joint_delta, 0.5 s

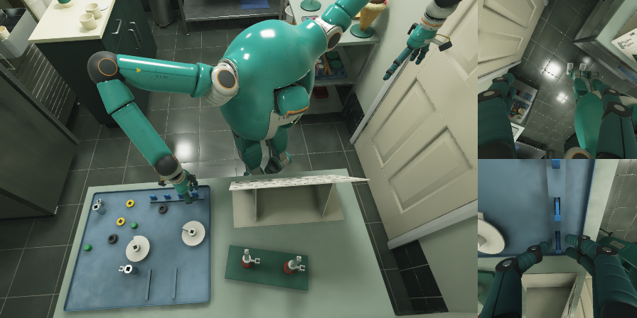R joints 67 133 -108 132 101 -37 -150, 157 -476 57, 8 15 -99, -87 49 0, 24, tips 0 -21 145, 12 20 147, -12 20 146. L joints 9 132 20 115 -43 88 -56, 300 321 360, 0 0 -100, 0 -100 0, 126, tips 0 75 145, 12 -74 147, -12 -74 147. Torso joints 484. Base. Camera 584 -516 939, -44 26 -86, 55 83 -3

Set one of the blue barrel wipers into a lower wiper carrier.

R498496498500496504504492t500504500i500495500m500496500 B500500500
